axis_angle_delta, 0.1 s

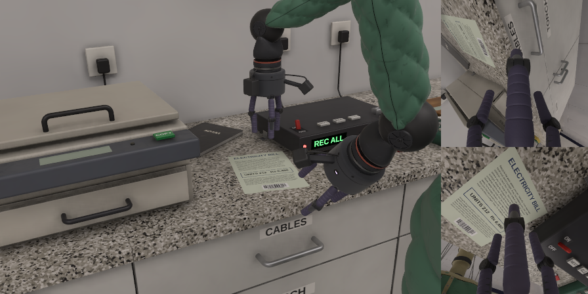R 656 95 88, 0 0 -100, 97 -25 0, 52. L 363 161 65, 67 13 -73, -72 -14 -68, 74. Camera -223 590 454, 85 -36 -38, -40 -91 -4

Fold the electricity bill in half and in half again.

right position: -0.4 -0.3 -3.5
left position: 0.0 0.0 0.0
